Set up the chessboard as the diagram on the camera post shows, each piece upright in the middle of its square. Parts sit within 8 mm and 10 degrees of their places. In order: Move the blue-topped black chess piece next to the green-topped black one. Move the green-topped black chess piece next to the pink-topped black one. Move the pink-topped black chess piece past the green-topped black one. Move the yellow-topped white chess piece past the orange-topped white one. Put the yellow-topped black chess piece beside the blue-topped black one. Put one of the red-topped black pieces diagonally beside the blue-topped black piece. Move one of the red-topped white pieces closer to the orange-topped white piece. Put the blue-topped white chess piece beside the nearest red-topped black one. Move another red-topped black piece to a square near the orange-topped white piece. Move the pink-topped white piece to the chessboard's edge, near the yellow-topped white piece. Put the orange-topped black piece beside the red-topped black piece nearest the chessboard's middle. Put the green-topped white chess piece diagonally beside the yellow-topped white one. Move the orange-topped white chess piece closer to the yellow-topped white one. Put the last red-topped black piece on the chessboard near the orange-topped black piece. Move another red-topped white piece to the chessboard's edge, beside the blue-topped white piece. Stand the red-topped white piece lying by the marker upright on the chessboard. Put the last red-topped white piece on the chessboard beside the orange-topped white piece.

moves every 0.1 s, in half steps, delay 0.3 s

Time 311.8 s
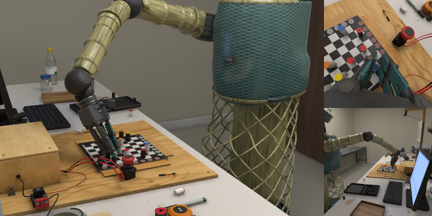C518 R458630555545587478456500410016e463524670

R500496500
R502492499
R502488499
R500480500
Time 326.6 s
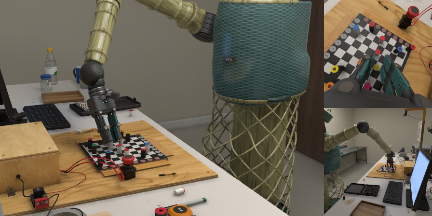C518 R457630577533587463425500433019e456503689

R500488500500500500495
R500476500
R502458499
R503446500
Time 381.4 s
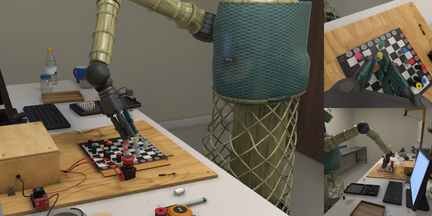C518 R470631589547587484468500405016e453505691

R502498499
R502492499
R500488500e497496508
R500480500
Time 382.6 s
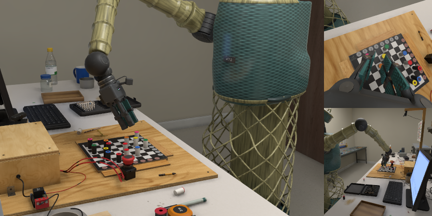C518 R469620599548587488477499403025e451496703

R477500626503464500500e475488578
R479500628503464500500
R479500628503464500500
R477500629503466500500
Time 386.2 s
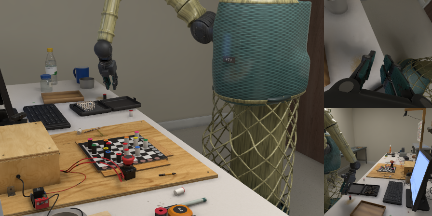C518 R428630764509587549598500482025e452474785

Re497504503
R502498499
hold
hold
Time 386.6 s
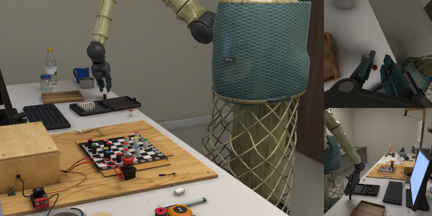C518 R424631762510587549598500481025e450476784

R499508498
R497518500
R497520500
R497518500e489514499
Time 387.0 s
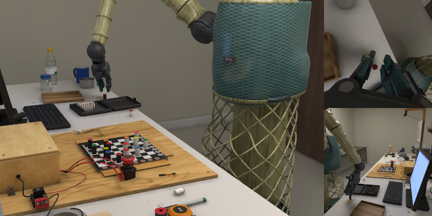C518 R424632762510587549598500481025e449477783

R500512500e492512499
R503508500e496506498
Re499502498
hold
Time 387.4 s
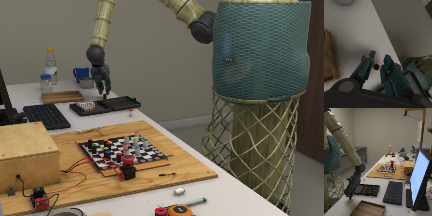C518 R423636762510587549598500481025e447480782

R502498499500500500487
hold
hold
hold
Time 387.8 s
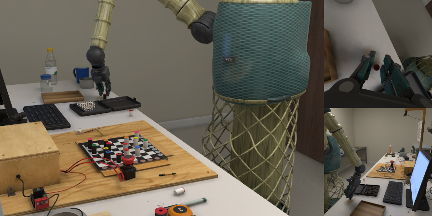C518 R423637762510587549598500481025e447480782

R500498500
R500490500501500502495
R502480499
R502466499500500500500e519478515
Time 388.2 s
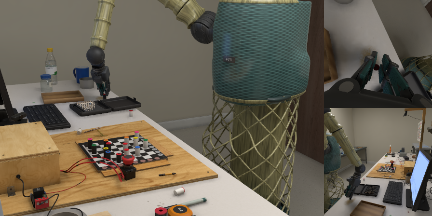C518 R423637762510587549598500481016e447480782

R503456500e524474521
R501462502e522476513
R500474500e515484505
R500486497e507492502
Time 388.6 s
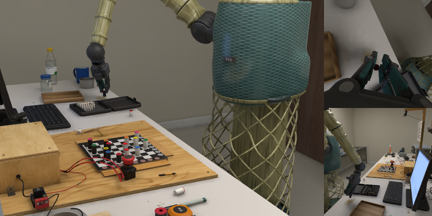C518 R423630762509587549598500481016e451476784

hold
hold
hold
R502484485500496500500
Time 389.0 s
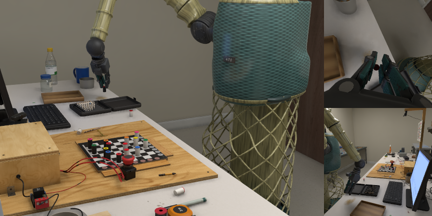C518 R424626762510587549598500481016e453473785

R505466466500490500500
R508450440500482500500e520470477
R511442416500476500500e519470467
R513456393500470500500e509478444
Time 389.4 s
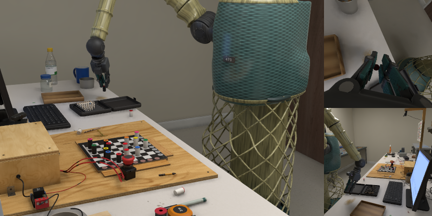C518 R424623758508587549599500485016e454471783

R514478382500466500500e498490425
R514494376500464500500e492498414
R513498375499464498500e492504412
R513500372499462498500e495506409
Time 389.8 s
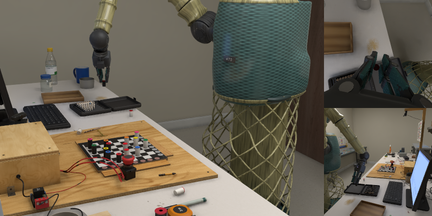C518 R427614736496586550600501507016e457466771

R514500371497462500500e500506409
R516502372497464500500e503506410
R516500372497464500500e506510413
R514500371499462498500e509512416
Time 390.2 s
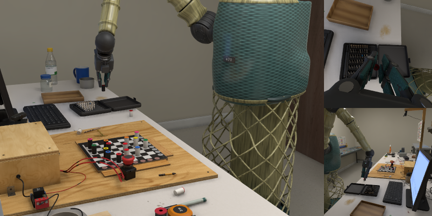C518 R430613708483586548594500535016e456466750

R513502372499462498500e511514416
R513502372498462501500e514514419
R514500371498462501500e515516423
R514500371497462500500e515518426
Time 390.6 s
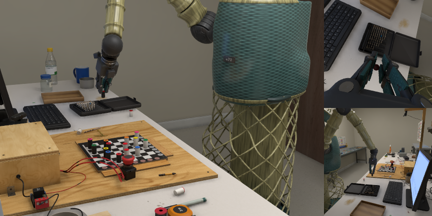C518 R433614680471586541581499559016e458469730

R513500372497464500500e518518429
R514500371497462500500e518522429
R516502372500462500500e516524433
R514500371498462501500e517526435
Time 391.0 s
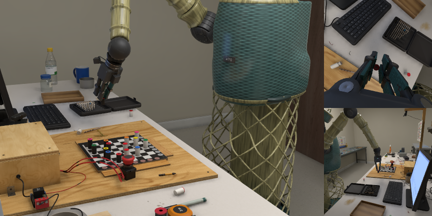C518 R437613652460586531561500579016e462473713

R513502372497462500500e518528439
R514504371497462500500e517532440
R514508373497464500500e515536439
R512520386498466501500e512542441
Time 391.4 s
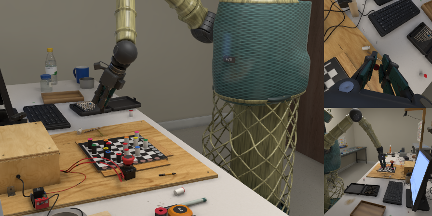C518 R441614620453587517533499594016e466479698

R509532404498470501500
R506528431497478500500
R503516455497486500500
R502506477
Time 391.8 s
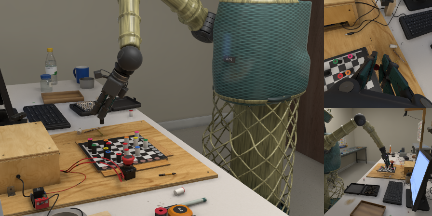C518 R444618599450587507512499599016e469488684

hold
hold
hold
hold
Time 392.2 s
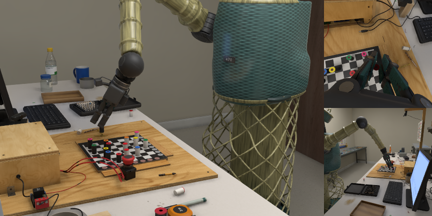C518 R445620592450587503506500600016e470491681

R498514501
R497530503
R497540500e494526487
R499540498e494528487
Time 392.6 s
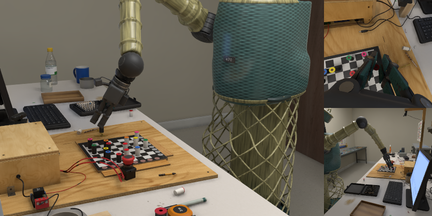C518 R444621593450587503506500600016e470491681

R500534500e497522487
R501524502e499514490
R501512502e500506494
R501506502500500500510e500504497
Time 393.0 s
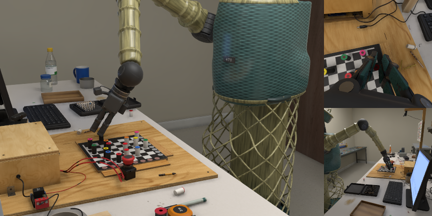C518 R444630593450587503506500600016e469497678

R500504500500500500505e499504498
hold
hold
R503498500
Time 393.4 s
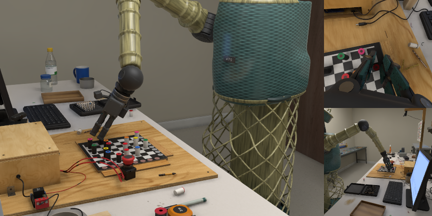C518 R444632593450587503506500600023e469498677

R503494500
R500486500
R500476500
R502468499500498500504
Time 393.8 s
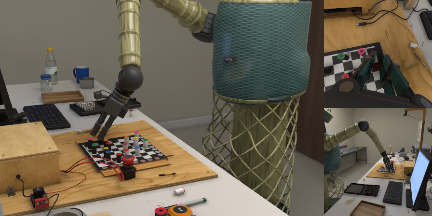C518 R444631593450587503506500600021e469498677

R509464489500494500500
R520466474500490500500e507488502
R536478456500480500500e512498489
R551490437500470500500e520504477
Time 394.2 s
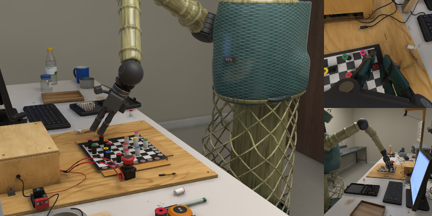C518 R445625592450587502504500600025e470493679

R565496422501462502500e526510466
R571500414500458500500e528514465
R566508418500460500500e524522466
R559514427500466500500e519526467
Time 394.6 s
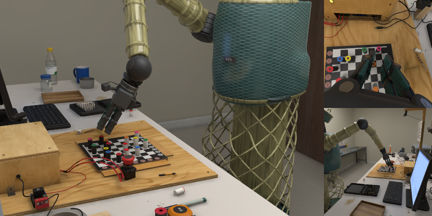C518 R455622579450586492483500599025e474494675

R543514449499474498500e513520475
R528512468497484500500e507514486
R514506485497492500500e503508495
hold
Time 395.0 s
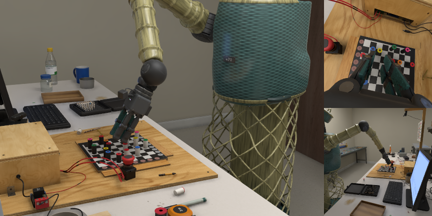C518 R468624563454587480459499591025e479499668

hold
hold
R500516500
R500530500
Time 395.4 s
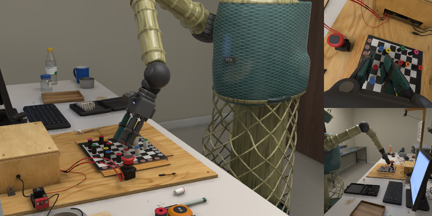C518 R470625562455587478455500590025e479500667

R501532502
R501522502
R501510502
R500502500
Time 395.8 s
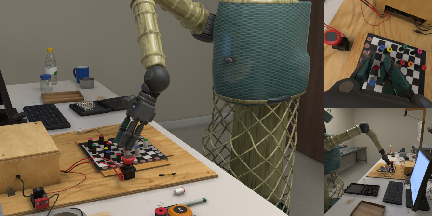C518 R470630562455587478455500590025e480502665

hold
R500500500500500500487
hold
hold
hold
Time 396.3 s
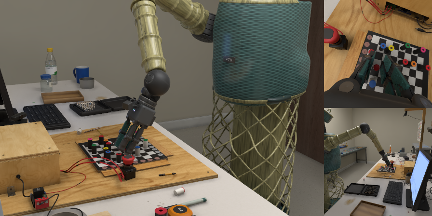C518 R470631562455587478455500590025e480503665

R500494500
R500484500500500500495
R500468500e495484512
R500452500e493478517
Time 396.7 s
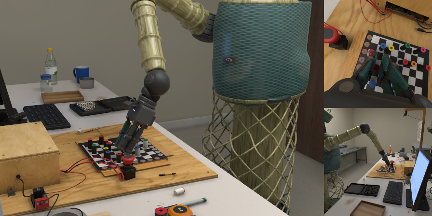C518 R470631562455587478455500590016e480503665

R503450497e498474515
R509460495e504480507
R516470491
R524474485
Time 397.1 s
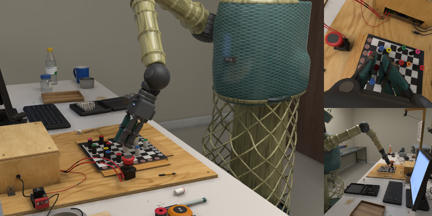C518 R470623562455586477455500590016e479498668

R522474483
R518478487
R510486494
R503494497
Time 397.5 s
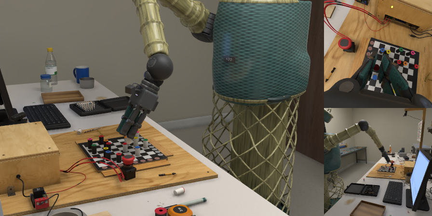C518 R474617559455587478455500589016e482495667

R500498500
hold
hold
R501512502
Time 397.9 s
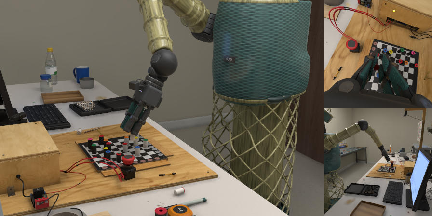C518 R475614558455587477455500590016e483495667

R501526502
R500540500e497526487
R500548500e497532484
R500554500e500532482
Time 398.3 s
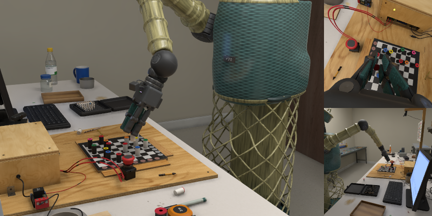C518 R476617558455587478455500590016e483496666

R502548499e501528483
R503536500
R501524502
R498512501
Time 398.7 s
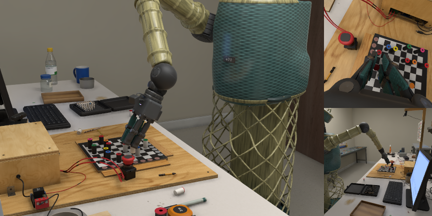C518 R476629558455587478455500590016e483503663

R500506500500500500510
R500502500500500500505
hold
hold
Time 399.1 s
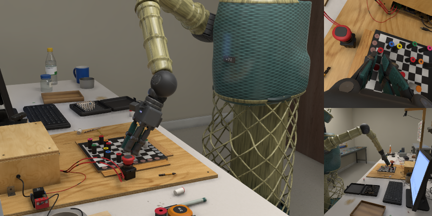C518 R475631558455587478455500590016e483505661

hold
R500494500
R502488499
R502480499
R502474499500500500513
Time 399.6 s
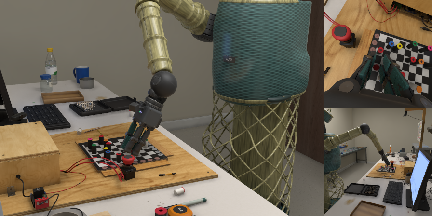C518 R475631558455587478455500590021e483504662

R509468492500498503500
R520464480498496504500e514486498
R535452461498496507500e528488489
R548444445495494510500e547486478
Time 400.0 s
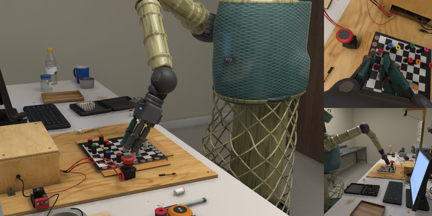C518 R476627557455586477455500589025e484501662

R564458431492492512500e563496463
R570484423493490514500e571516451
R572522418492490515500e579542439
R574550417491490514500e564572439
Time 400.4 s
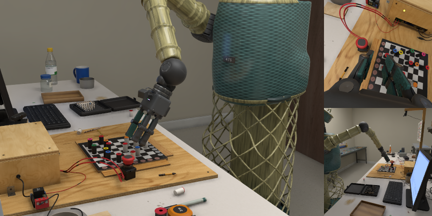C518 R484616548451583473452500587034e494499658

R579564417491488514500e529608445
R573562420489488515500e512626453
R564556428489490512500e513624460
R556546440491492511500e523602469
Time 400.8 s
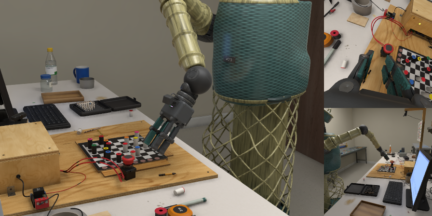C518 R501622530445576465445499584034e506515645

R541530459491494508500e520570480
R526516475494496505500e506548492
R509506486e499528498
R502502496497498503500e497510500
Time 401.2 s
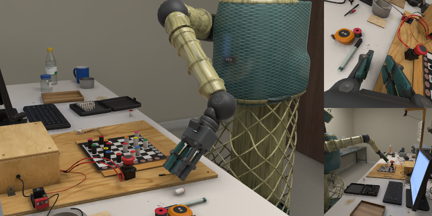C518 R515634514441569457440499580034e510537638

hold
hold
R495514504500496500500
R494526505502494499500
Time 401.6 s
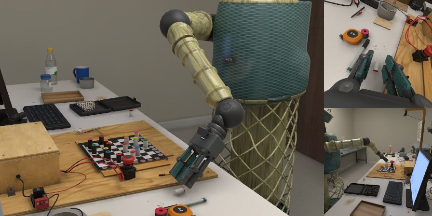C518 R517634513441567455439500579034e510541638

R495526504
R500520503500498500500
R503514500
R500508500
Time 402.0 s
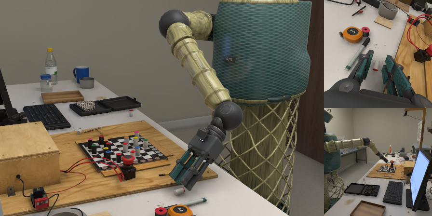C518 R516638514442567454437499578034e509542638

hold
hold
R500502500500500500478
hold
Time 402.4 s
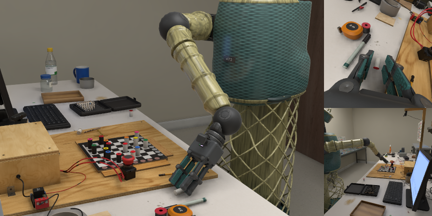C518 R516641514442567453437500577034e509543638

hold
hold
R500500500
R500492500500500500495
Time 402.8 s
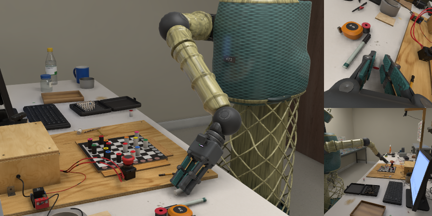C518 R516641514443567453436500577016e509543638

R500484500
R500470500e491486505
R500462500
R500466500
R500476500
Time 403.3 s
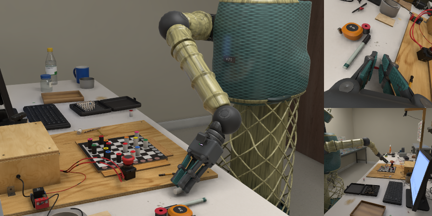C518 R516638514443567453436500577016e509541638

R500488500
hold
hold
hold
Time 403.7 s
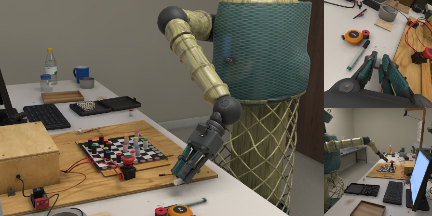C518 R516632514443567453436500577016e508537639

R494482511502504496500
R483464526508508491500e471470515
R467446547514514483500e446458529
R453438565517520474500e426452543
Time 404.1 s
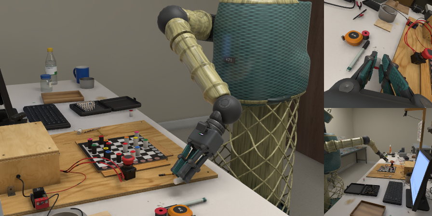C518 R515631514443568454437500578016e507536640

R442446580522524467500e410462555
R436458591522528462500e402476559
R432478599523530459500e398490565
R431490600521530457500e397504571
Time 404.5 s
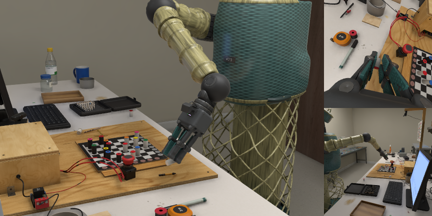C518 R504618530453584473450501587016e492526648

R432498602519530454500e396514578
R432500602516528454500e395520586
R432500605513528454500e394528595
R435502605512530453500e400536601
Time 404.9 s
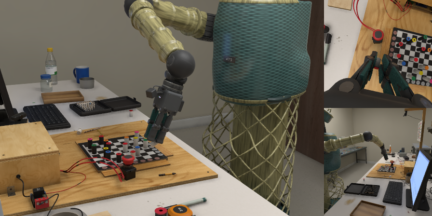C518 R490615552479598493471501596016e469526664

R435504605509530452500e403544608
R436506603506528452500e410546616
R438508605503528452500e416548626
R439512604502528453500e424558632
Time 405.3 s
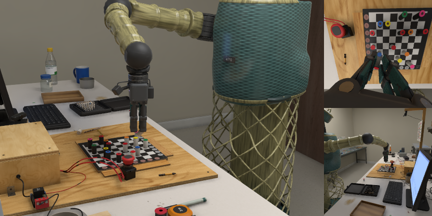C518 R475616574513599500493501600016e447533686

R444526594499526459500e438566623
R455540579498522464500
R469536556498514473500
R479520537498510483500
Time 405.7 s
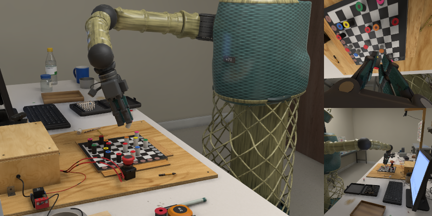C518 R464618593540592495511501599016e430544714

R490508519
hold
R503500500500500500500
hold
